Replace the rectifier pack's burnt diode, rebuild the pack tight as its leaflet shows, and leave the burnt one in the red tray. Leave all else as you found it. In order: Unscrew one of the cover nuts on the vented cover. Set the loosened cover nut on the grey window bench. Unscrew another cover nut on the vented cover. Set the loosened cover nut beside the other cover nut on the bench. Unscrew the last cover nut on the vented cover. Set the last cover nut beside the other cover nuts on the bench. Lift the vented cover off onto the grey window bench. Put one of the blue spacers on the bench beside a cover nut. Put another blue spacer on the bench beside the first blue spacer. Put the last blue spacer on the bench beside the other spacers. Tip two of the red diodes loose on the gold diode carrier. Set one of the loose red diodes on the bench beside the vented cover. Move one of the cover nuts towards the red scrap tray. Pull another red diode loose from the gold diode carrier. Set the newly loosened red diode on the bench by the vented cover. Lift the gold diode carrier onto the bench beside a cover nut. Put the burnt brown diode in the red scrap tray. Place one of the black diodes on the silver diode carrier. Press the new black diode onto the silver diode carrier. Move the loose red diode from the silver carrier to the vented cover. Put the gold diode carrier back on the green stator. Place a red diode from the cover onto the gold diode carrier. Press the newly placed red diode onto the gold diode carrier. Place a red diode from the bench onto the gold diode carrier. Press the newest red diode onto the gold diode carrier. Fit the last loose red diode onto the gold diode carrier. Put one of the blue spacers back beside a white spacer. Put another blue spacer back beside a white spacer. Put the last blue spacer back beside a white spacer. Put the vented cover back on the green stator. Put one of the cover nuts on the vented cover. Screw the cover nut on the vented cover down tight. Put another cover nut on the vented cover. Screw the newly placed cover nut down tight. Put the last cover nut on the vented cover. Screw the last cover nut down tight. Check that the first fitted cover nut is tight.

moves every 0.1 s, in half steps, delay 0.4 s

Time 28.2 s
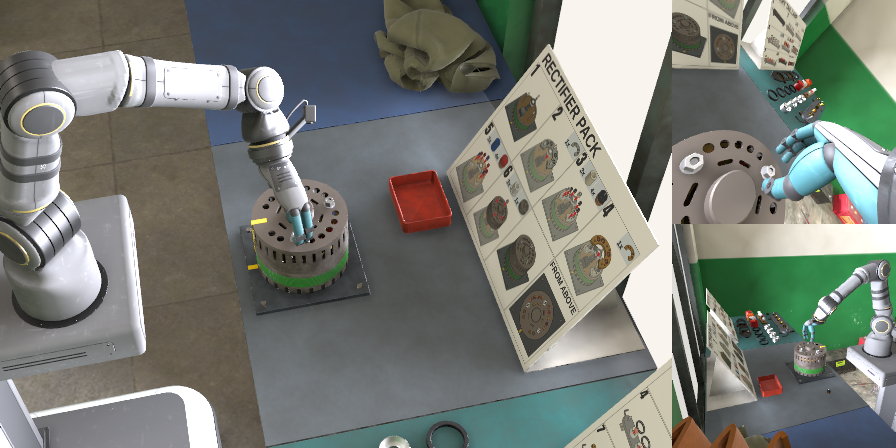C549 R476782487502600500535499406031t513518605i520563606m506560605e399707479

R502502500t500501500
R502504500t501509498i500496499m500495499
R500506500t500502500i500499500m500499500
R500508500t500508498i500496499m500496499
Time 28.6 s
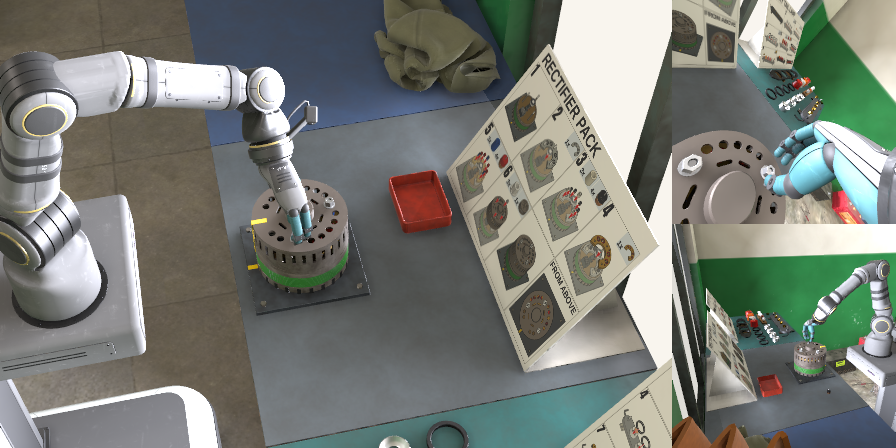C549 R476782487502600500534499406022t513522604i520557605m506556605e399707479

R500510500t499498501i500500501m500501501
R502510498
R500510498
R500512498m500501500
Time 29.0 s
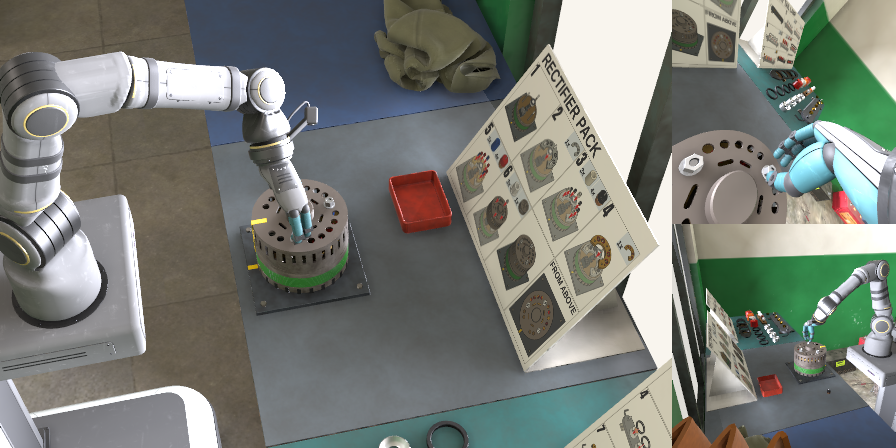C549 R476783487502600500534499406015t513526604i520555605m506554605e399707478

R500510500
R502508500
hold
hold
